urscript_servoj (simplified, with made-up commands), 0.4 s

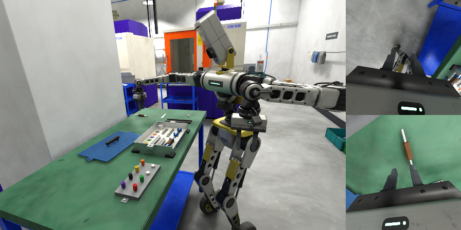R joints 71 85 -74 74 -91 87 -132, 373 -590 85, -1 1 -100, -86 -51 0, 34. L joints 105 94 -97 126 94 -98 -107, 301 385 147, 0 0 -100, 65 -76 0, 39. Torso joints 425. Base. Camera 798 775 478, -44 -84 -32, -88 48 -5
right: servoj([1.2366, 1.4795, -1.2835, 1.2914, -1.5806, 1.5260, -2.3039])
right: rq_move(177)
left: servoj([1.8412, 1.6478, -1.6867, 2.2022, 1.6443, -1.7027, -1.8738])
left: rq_move(164)
set_torso([0.425])
set_base([0.000, 0.000, 0.0000])

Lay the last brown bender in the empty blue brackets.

right: servoj([1.1580, 1.4352, -1.3144, 1.1156, -1.5571, 1.4087, -2.5262])
set_base([0.000, 0.000, 0.0002])
